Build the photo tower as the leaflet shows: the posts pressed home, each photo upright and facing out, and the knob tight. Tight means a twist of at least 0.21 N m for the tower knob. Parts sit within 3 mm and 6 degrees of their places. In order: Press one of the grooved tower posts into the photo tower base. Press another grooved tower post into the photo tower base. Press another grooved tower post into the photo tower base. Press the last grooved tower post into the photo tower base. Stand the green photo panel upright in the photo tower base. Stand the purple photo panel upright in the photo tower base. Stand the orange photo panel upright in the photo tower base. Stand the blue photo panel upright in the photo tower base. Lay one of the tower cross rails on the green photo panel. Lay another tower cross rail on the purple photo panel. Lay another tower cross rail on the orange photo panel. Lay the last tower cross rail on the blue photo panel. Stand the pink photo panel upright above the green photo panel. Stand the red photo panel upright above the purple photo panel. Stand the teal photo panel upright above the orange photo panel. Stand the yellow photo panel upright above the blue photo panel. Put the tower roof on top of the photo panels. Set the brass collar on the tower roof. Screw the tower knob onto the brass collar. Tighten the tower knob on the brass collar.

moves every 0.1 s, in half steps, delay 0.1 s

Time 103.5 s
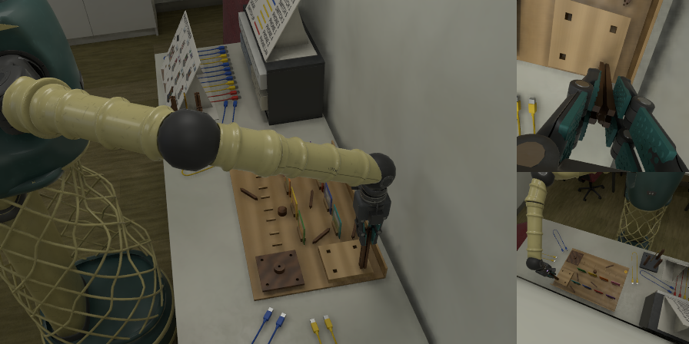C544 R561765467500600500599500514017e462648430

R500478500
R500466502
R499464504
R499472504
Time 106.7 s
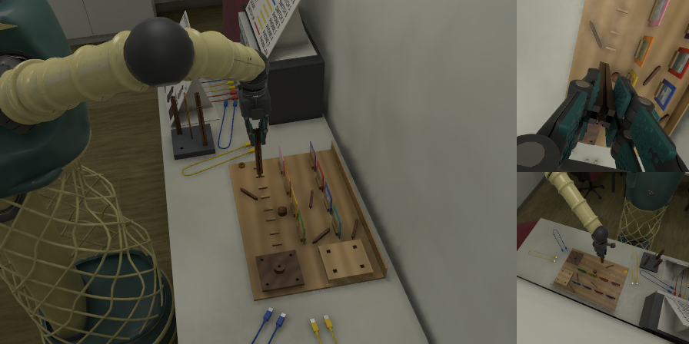C544 R484734538500600499599500517017e455607444

R420492580e515474569
R418496580500498502500e516478573
R417498577e515478577
R417494575e509476578
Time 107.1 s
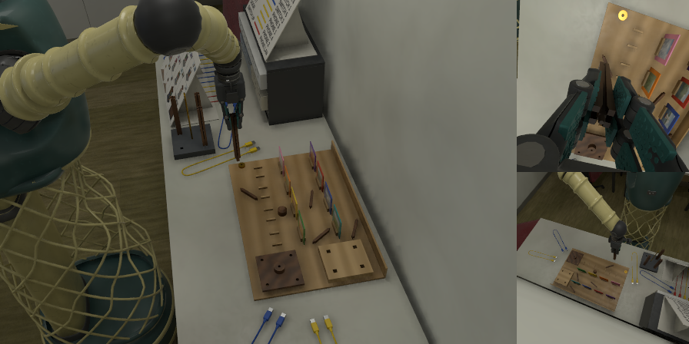C544 R466733555500600498598500518017e458601461

R415488575e505474579
R415486575502498502500e502476580
R419486576e501478584
R421490576e500482590
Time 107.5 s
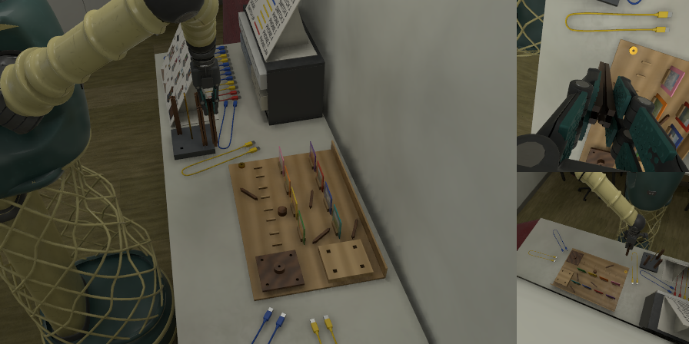C544 R448730571500600499598501519017e458595480

R421492578e497484596
R418492582502498500500e492484599
R416492581e487486600
R419498578e487492600
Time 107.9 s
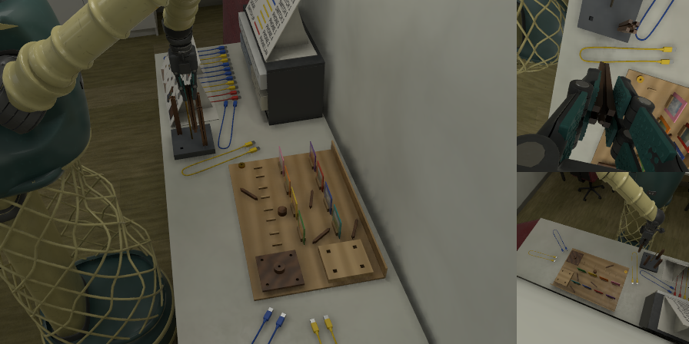C544 R432729586500600499598501519017e457592496

R426508571e488500598
R444528555500498502500e492512588
R461548538e497522577
R479564522e506532565
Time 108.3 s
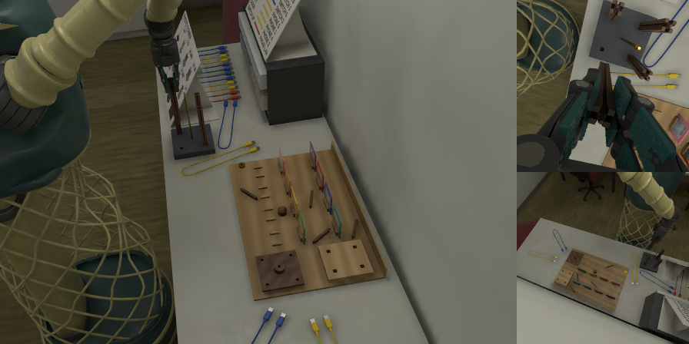C544 R418733599499600498598501520017e453592518

R492574508e510538556
R502582502e512544554
R503582503e510546554
R501564504e507536541
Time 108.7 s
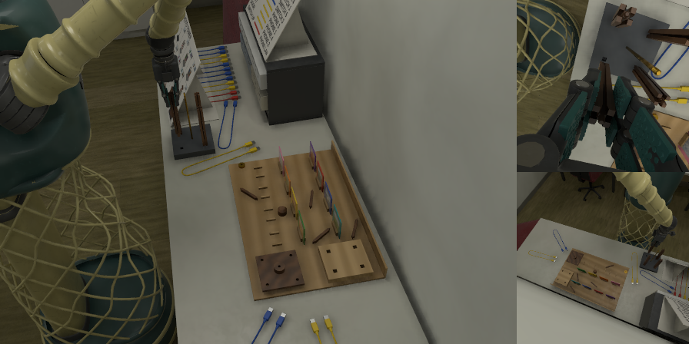C544 R416752602499600498598502520017e456603534

R500540502e502524527
R500518500e501508513
Re501502504
hold
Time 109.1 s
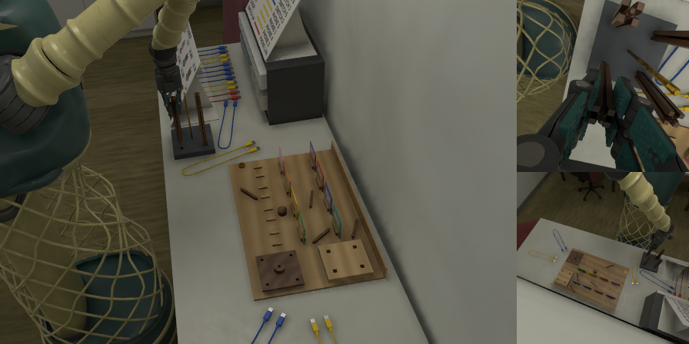C544 R416757602499600499598501520017e456606538

hold
hold
hold
R500500498
hold
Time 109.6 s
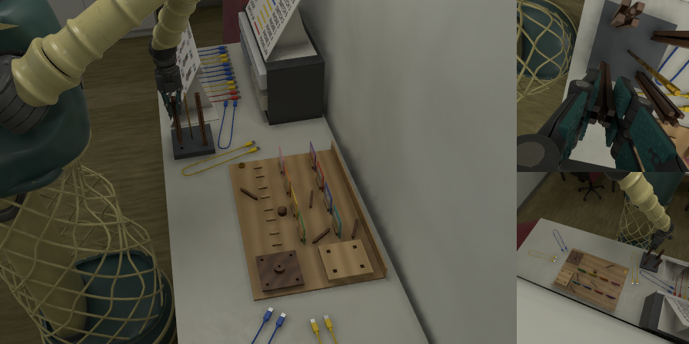C544 R416757602499600498598501520017e456606538

hold
hold
R500510498
R498520498
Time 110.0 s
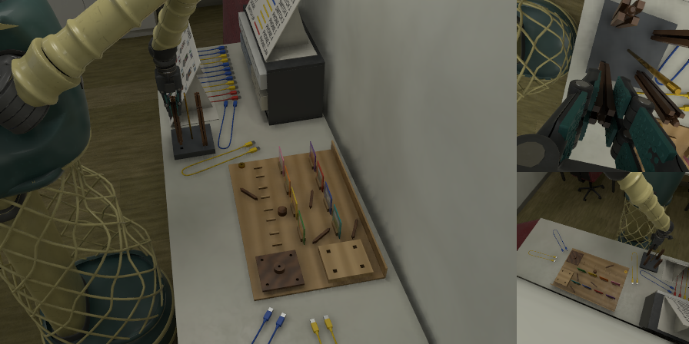C544 R416758601499600498598501520017e456606538

R498520498
R500516500502500498500
R500514500
R498514500
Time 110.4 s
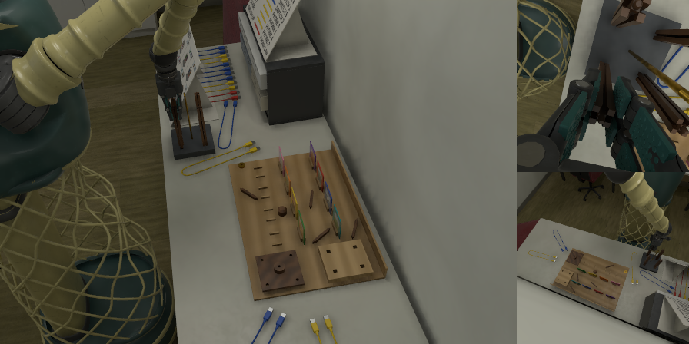C544 R416762601499600499598501521017e456608541

R500510502
hold
hold
hold
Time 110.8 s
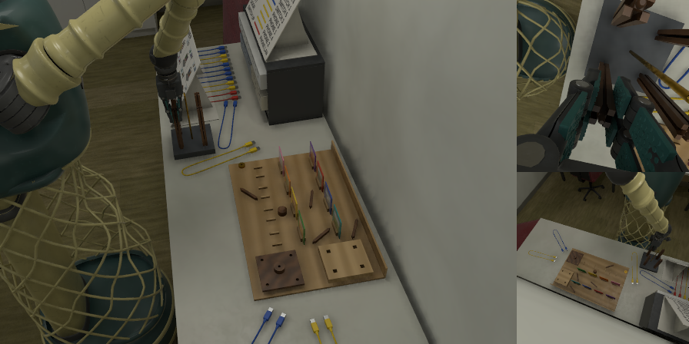C544 R416764601499600499598501520017e456609542

R500504502
R500512502e505512503
R500516502
R500516500
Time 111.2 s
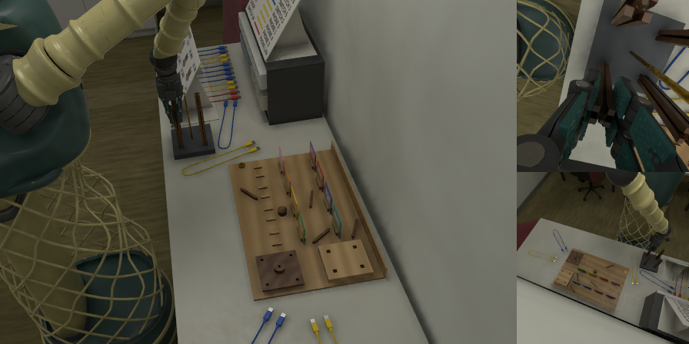C544 R416766601500600499598501521017e457611543

R498514500
R498514500
hold
hold
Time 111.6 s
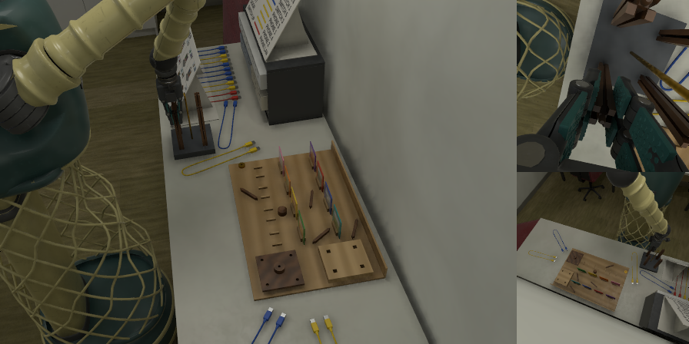C544 R416766601500600499598500520017e457611544

R500512500
R498508500
R498502500
R498500500
R498498500
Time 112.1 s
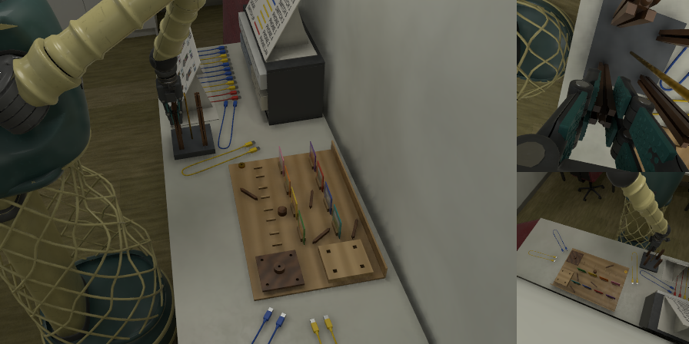C544 R416766601500600500598500520017e457611544

hold
hold
R498498502500500502515
hold
hold
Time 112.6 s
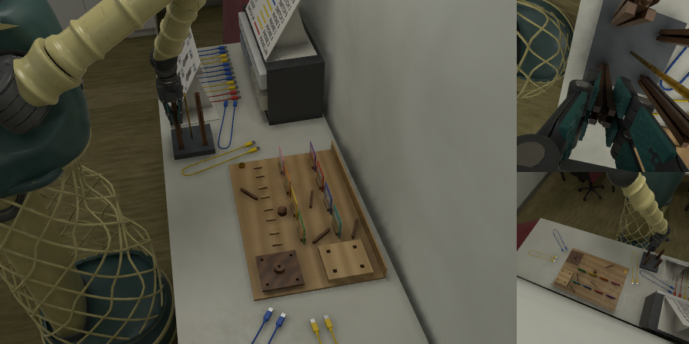C544 R416766601499600499598501520030e457611543

hold
R500494500
R502480498
R500456498e496472472
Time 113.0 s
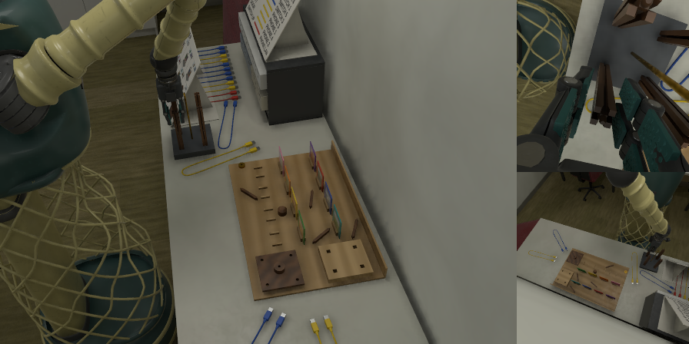C544 R416765601499600499598501520032e457609542

R498430498e491454457
R501410496e489444442
R501396494e487440429
R504398493498500500508e488446427
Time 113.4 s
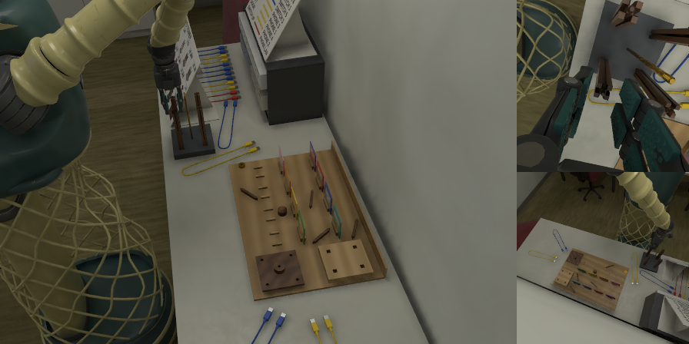C544 R416749600499600500598501520032e454598530

R509414490e491460432
R520434482e498472430
R535450471e505482423
R551470454e510494418
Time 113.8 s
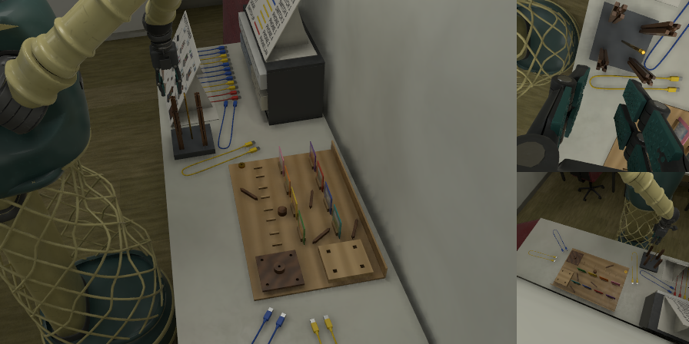C544 R419731597500600499598500520040e453591514

R565494441500502500500e515504415
R571512432e518514414
R572522426e517520416
R572526426e515522417
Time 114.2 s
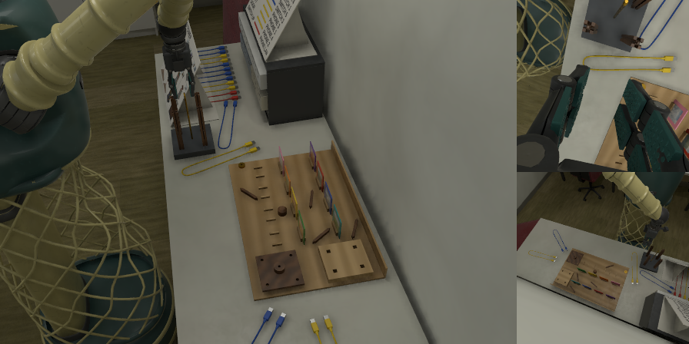C544 R434730584499600500598501520040e457593495

R574528427e512524421
R577528425e510524420
R577526423e506524419
R575524423e502524418
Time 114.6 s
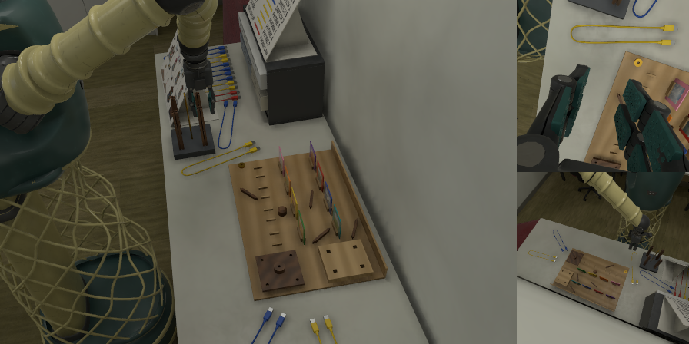C544 R450736568499600500598501520040e460599476

R573522422500502498500e496524419
R573522424e495526423
R572524426e495530431
R574528429e496530437
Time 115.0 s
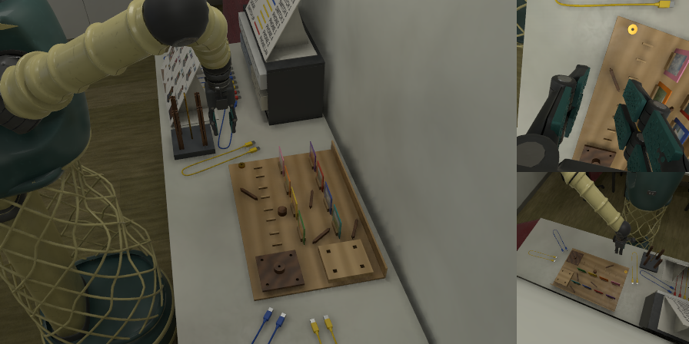C544 R467741551499600500598500519040e459606458

R578528428e495532441
R579528426498502500500e494532443
R579526426e494534445
R577526425e493532449
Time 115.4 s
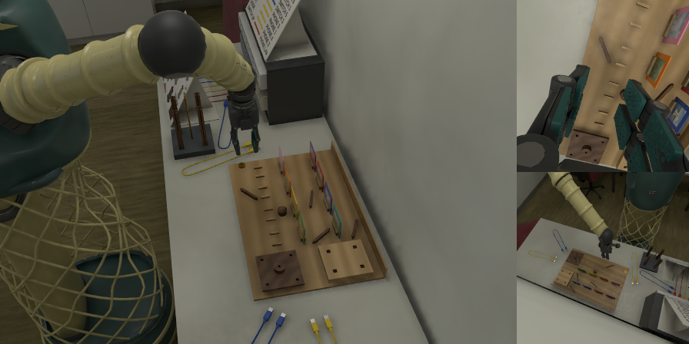C544 R484748534499600500598501518040e458613445

R574526427e492532453
R574526429e493532457
R578524428e494534462
R578524428e495532466
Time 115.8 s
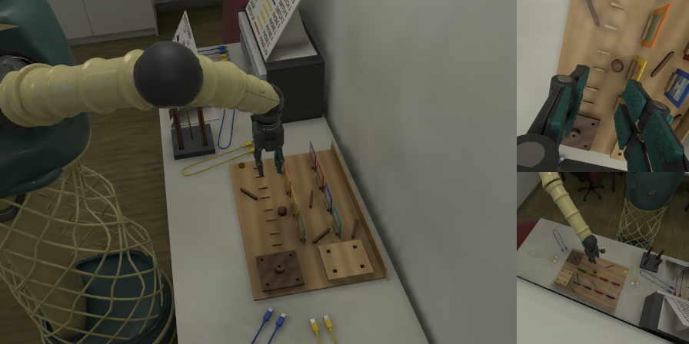C544 R501754518499600500598501518040e457621435

R574522429498502498500e495532468
R563528439
R548542451
R534554469500500498500
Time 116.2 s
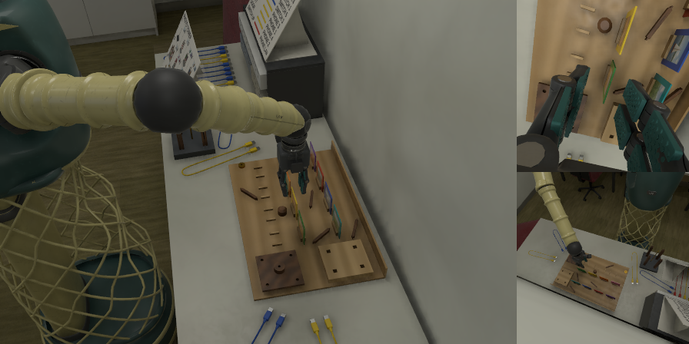C544 R516760503499600500598501517040e457629430

R516564483
R506560491e516532510
R503546497e513528507
R500526500
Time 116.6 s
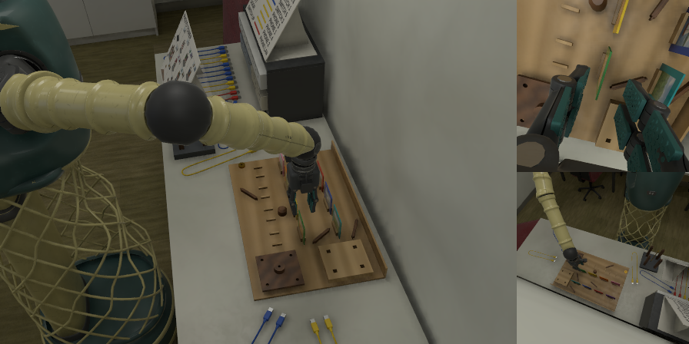C544 R520773499499600500599501517040e461636432

hold
hold
hold
hold
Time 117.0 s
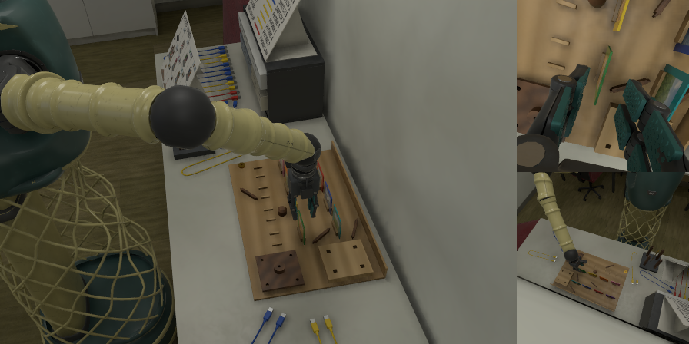C544 R520775499500600500599500517040e461637432

R499512504
R497526503
R497540503500498500500
R495546503
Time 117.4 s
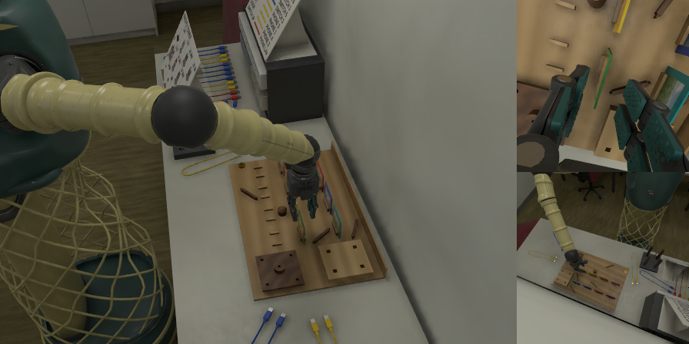C544 R520779500500600500598500517040e463639434

R496540501
R498526500e507518506
R500510500e502508500
Re500506498
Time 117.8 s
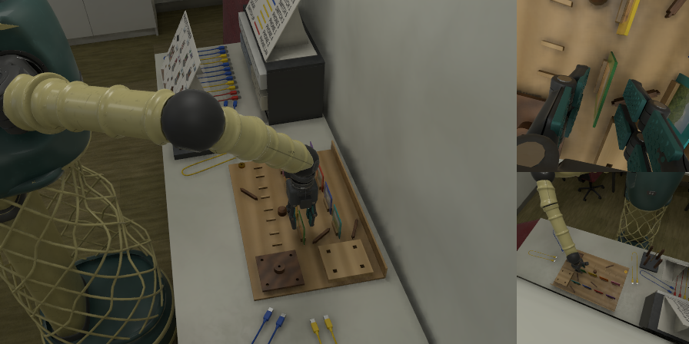C544 R520787500500600500598500518040e465642436

hold
R498500502
R500500502500500500460
hold
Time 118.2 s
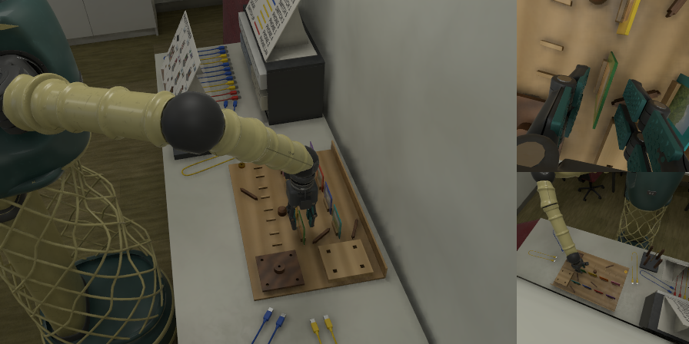C544 R519787500500600500598500518040e464643436

hold
hold
hold
hold
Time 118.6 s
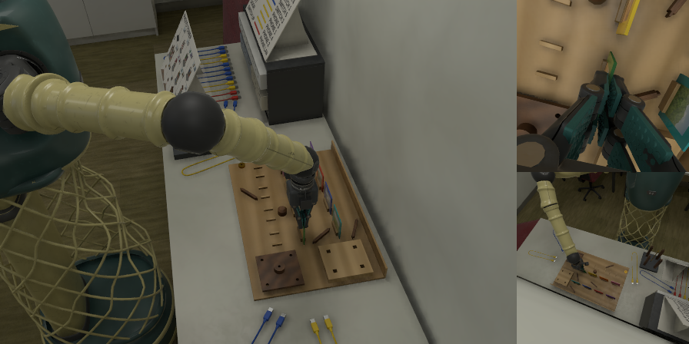C544 R520787500500600500598500518002e465643436

hold
R498492502
R497482503
R497472503
R498466502
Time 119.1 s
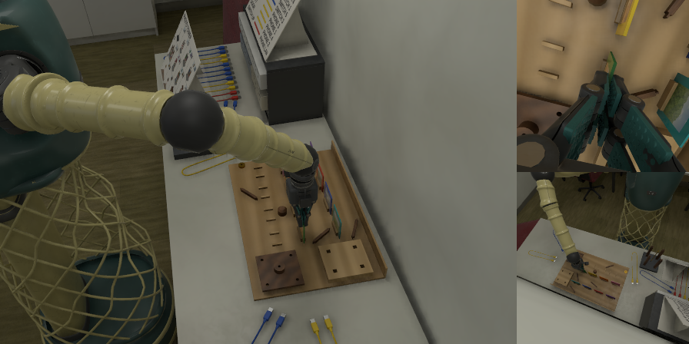C544 R519784500500600500598500518002e464641435

R500472502
R500482500
R502490500
hold
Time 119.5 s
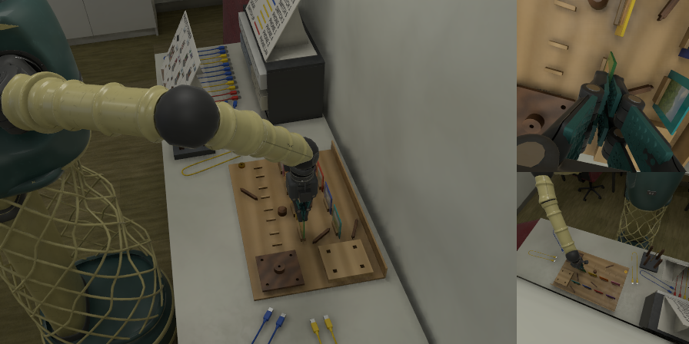C544 R519779500500600500598500518002e463638434

hold
hold
R498484500
R496466499e487484485
R496448499500504500500e482478480
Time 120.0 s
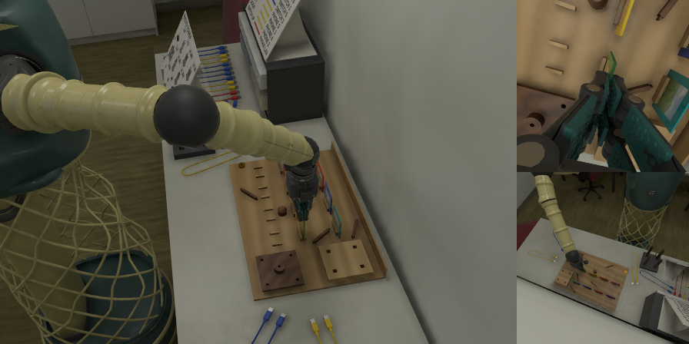C544 R520777500500600500598500518002e461636433

R496438501498508500500e481468483
R492440508498510500500
R485450519500512502500
R473452539500518502500
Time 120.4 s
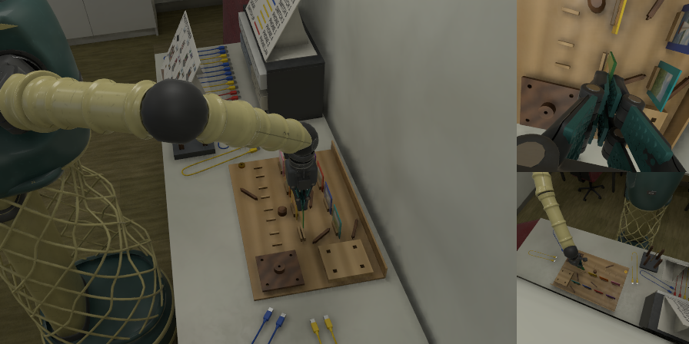C544 R518765501501600500599500512002e458629430

R460448557500522500500e494456519
R447448572500524500500e497454530
R438454582500528502500e503454542
R438458584500528502500e505454548
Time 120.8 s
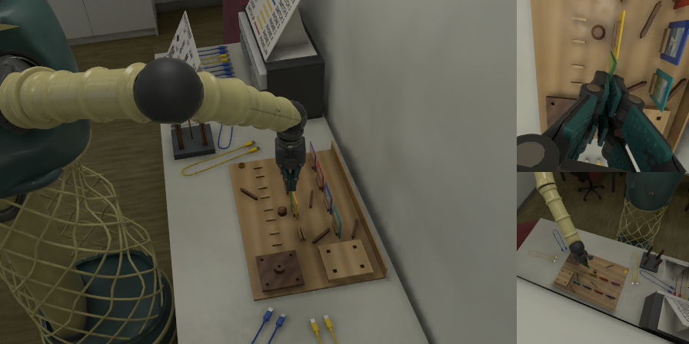C544 R508754514500600500600499495002e457619437

R439462580500528502500e503454548
R437464578500528500500e503456550
R435466577502528500500
R437464580502528500500
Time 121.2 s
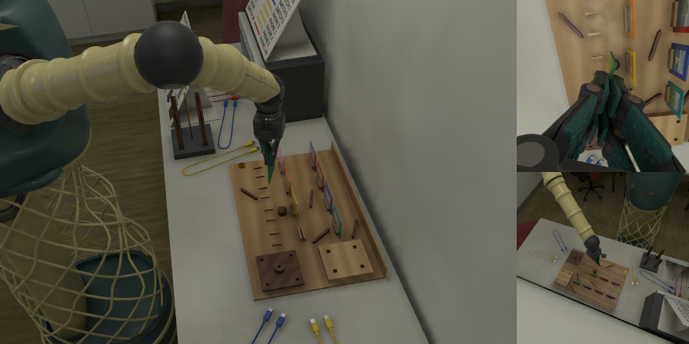C544 R494746531501600499596499473002e458609449

R438462584500528502500e499454566
R437462588500526502500e500458572
R436464590502526502500e497458575
R435466588502528500500e495458577
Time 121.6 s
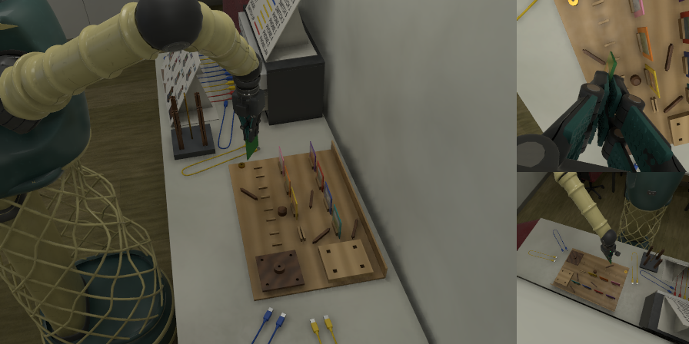C544 R481738549500600499589500454002e457598465

R436468584500528500500e490460578
R436466582502528500500e485460576
R436464582502528502500e483460576
R438464584502528502500e480462579
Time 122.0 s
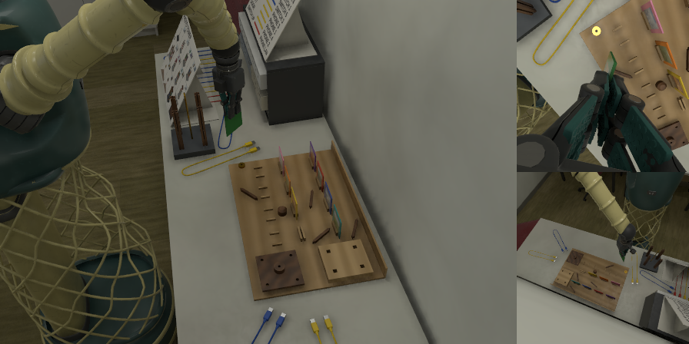C544 R468732565500600500578499438002e455591479

R437466588500528500500e477466583
R435468588500526500500
R436468584502526500500
R438466582502528500500e466468576
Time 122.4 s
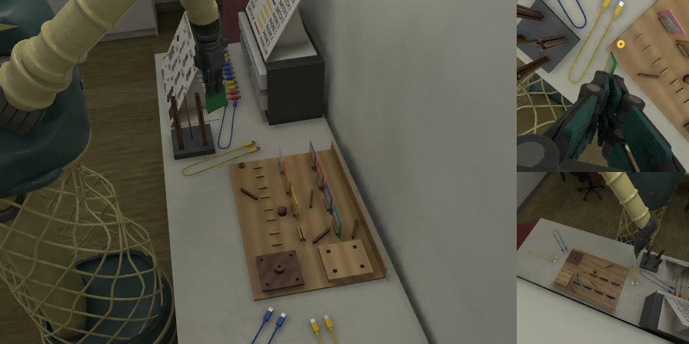C544 R452723586500600499562499421002e447580502

R438464584502528502500e467474572
R440464583502528502500e463474572
R441466581502528500500e459476571
R439474580502528500500e457480572
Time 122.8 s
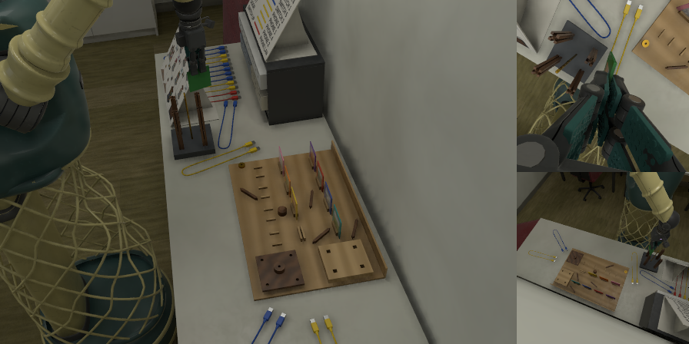C544 R438716604500600500543500410002e438574519

R439488576502526500500e458486575
R449514562500522500500e466498576
R462538549500520500500
R474552533502514502500
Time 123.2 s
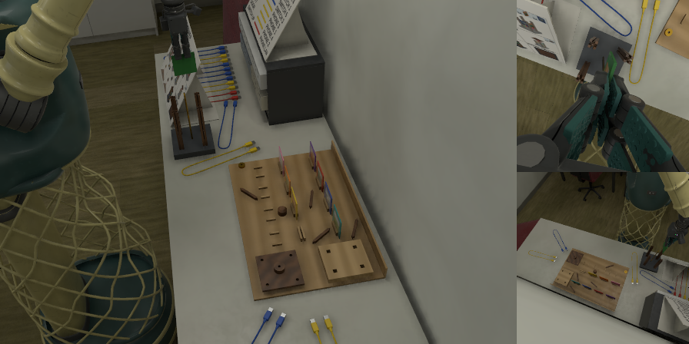C544 R426716619500600500525500403002e429573536

R483558521502508500500
R491570510e500530555
R495576503e506536553
R500562502
